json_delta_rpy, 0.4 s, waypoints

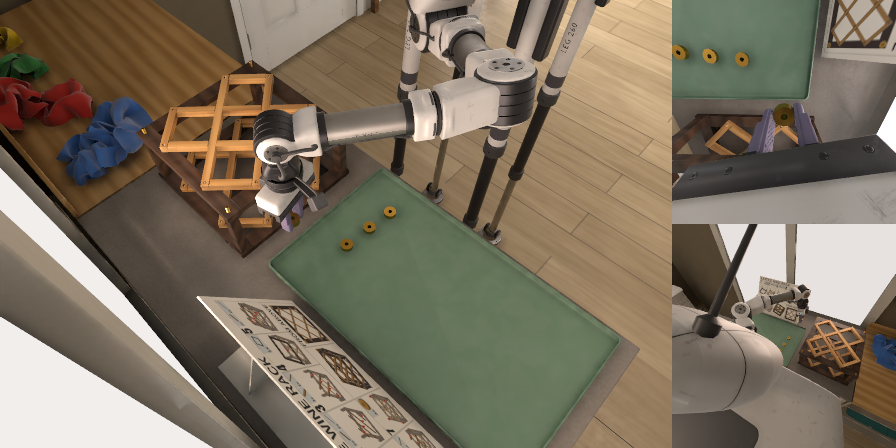R 748 80 166, 0 0 -100, 97 25 0, 26. Base. Camera 1024 527 934, -35 -41 -84, -72 70 -4

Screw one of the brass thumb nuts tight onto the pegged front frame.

{"arm": {"position": {"x": 45.7, "y": -74.1, "z": 45.4}, "rotation": {"roll": 0.0, "pitch": 0.1, "yaw": -0.6}, "grip": 0.00}}
